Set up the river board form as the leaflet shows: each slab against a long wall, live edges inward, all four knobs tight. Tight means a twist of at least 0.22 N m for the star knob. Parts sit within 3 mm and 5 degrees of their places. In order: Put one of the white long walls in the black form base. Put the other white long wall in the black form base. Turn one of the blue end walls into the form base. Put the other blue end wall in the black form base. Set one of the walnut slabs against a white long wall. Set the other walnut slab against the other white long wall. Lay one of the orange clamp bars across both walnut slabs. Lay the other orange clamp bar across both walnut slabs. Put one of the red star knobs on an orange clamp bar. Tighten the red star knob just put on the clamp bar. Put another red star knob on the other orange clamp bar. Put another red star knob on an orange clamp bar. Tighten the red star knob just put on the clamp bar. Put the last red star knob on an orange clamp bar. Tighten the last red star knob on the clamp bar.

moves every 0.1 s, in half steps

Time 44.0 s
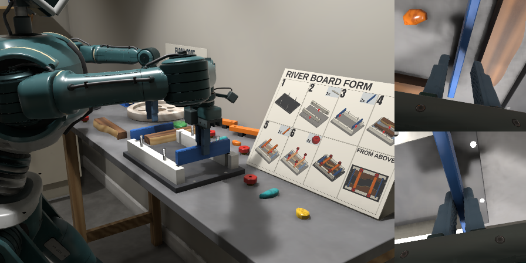C517 R500593514501600500555500417011e492531439 L458594611502600499553498415030e384539633

R501508502
R500508500
R500508500
R500508500
R500508500
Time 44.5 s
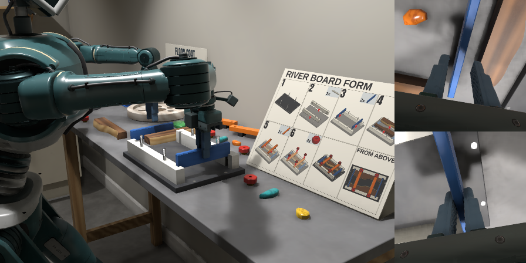C517 R500595514501600500555500417011e492532439 L458594611502600499553498415030e384539633

R500508500
R500508500e499496504
R500508500 Le500500500
R500506500
R498508501
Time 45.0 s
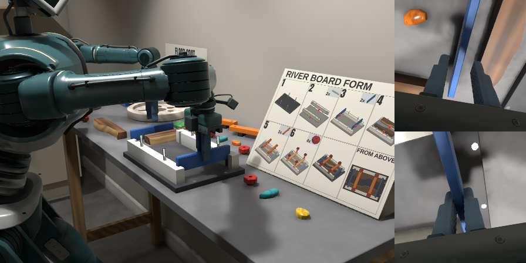C517 R500597514501600500555500417011e492531440 L458594611502600499553498415030e384539633

R498510501
R500506500
R500506500
R500508500
R500508500
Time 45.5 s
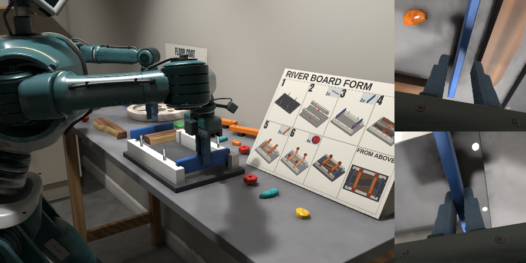C517 R500600514501600500555500417011e492533440 L458594611502600499553498415030e384539633

R500508500
R500508500
R500508500
R500508500
R500510500
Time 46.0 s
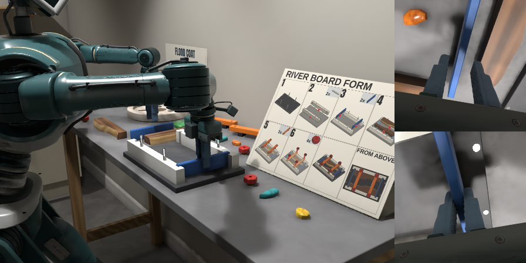C517 R500602514501600501555500417011e492534440 L458594611502600499553498415030e384539633

R500510500
R499508498
hold
hold
R500500500
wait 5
R500500500500500500519
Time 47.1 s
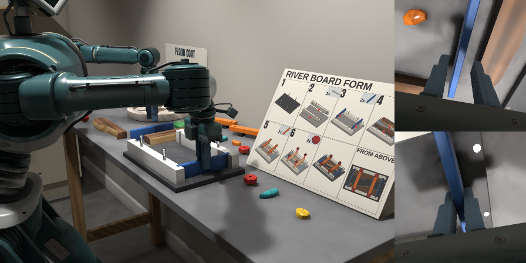C517 R500603514501600500555500417011e492535440 L458594611502600499553498415030e384539633

hold
hold
hold
hold
hold
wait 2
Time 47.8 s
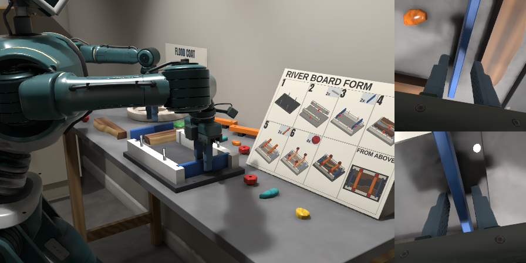C517 R500603514501600500555500417030e492535440 L458594611502600499553498415030e384539633

R500486500
R500470500
R500448500 L500504500
R499434498 L500508500
R507426488 L498512499
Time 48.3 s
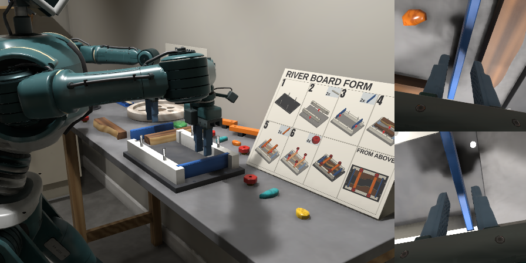C517 R500591514501600500555500417030e491530439 L458596611502600499553498415030e385539633

R517428471498502501505 L497516497
R526446452498510501500 L499518496
R533468437500518500503 L499518498
R539484430500526500500 L500516500502500499500
R543492427500530500504 L498516501
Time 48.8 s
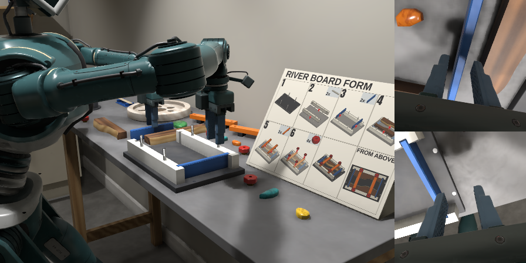C517 R509580498501600500541499409040e489524427 L457600610502600500553499415030e385539633

R543496428498530501500 L499518498
R541496429498532501505e483496451 L500518500
R539496430500532500500 L500518500
R536496434500530500505 L499516498
R530498449498526501500 L499512498
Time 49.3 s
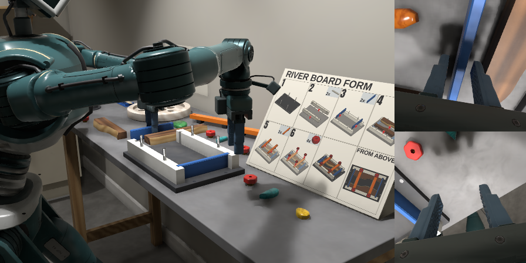C517 R519579479501600499513499401050e484524413 L457605610502600500553499415030e385541633

R520498466498522501500 L500510500
R510498483500514500500
hold
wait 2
L500500500500500500470
hold
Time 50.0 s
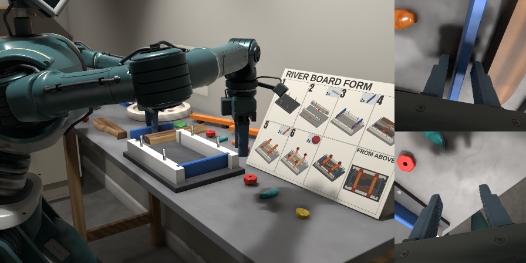C517 R521578476501600499505499400050e483525411 L457606610502600500553499415030e385541633

hold
hold
hold
hold
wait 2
L502490501
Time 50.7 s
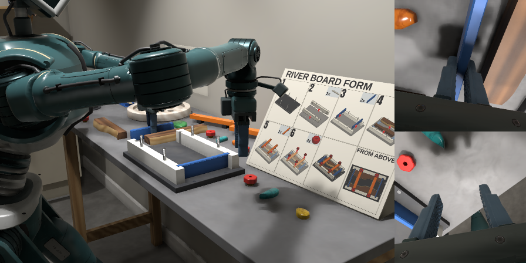C517 R521578476501600499505499400050e483525411 L457606610502600500553499415011e385541633

L502478501
L502462501
L502448499
L502438493
L502434483
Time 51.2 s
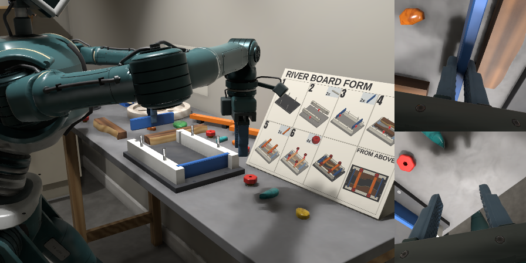C517 R521578476501600499505499400050e483525411 L458596610502600500553499415011e385540633

L506440467
L510454454
L516472442e546500502
L517484433
L518494429500498500500
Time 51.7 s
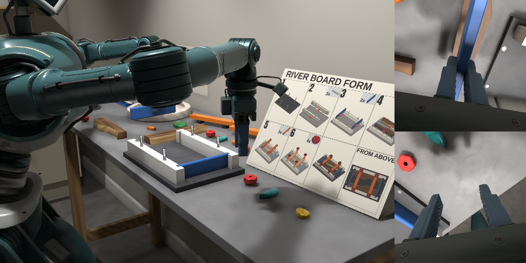C517 R521578476501600499505499400050e483524411 L461583596502600500553499415011e395540634

R500502500 L518500427
L518500427
L518500429
L517500431
L515502434e565502481
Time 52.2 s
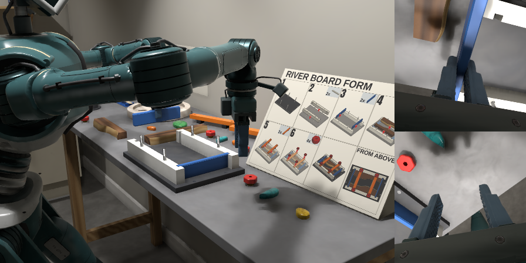C517 R521579476501600499505499400050e483524411 L465583578502600500554499416011e414544630

L512516445
L510530458
L505530478
L502522493
L500512500
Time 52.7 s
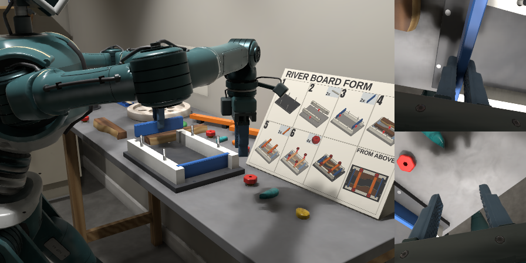C517 R521579476501600499505499400050e483524411 L468589567502600500554499416011e422546627

hold
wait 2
L498500501
L496502499
L498506499
L500508500
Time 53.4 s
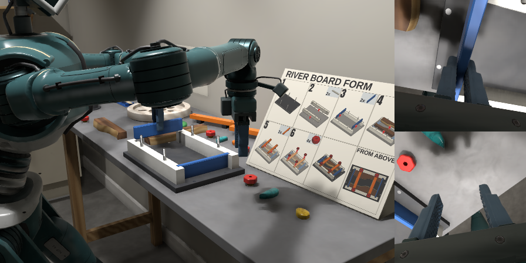C517 R521579476501600499505499400050e483524411 L467591567502600500554499416011e422546627

L500508500
L500510500
L498510501
L498508501
L500508500
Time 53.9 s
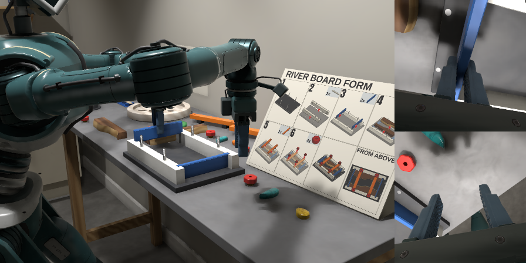C517 R521579476501600499505499400050e483524411 L467593567502600500554499416011e421547627

L500508500
L500508500
L501508498
L502508499
L500508500
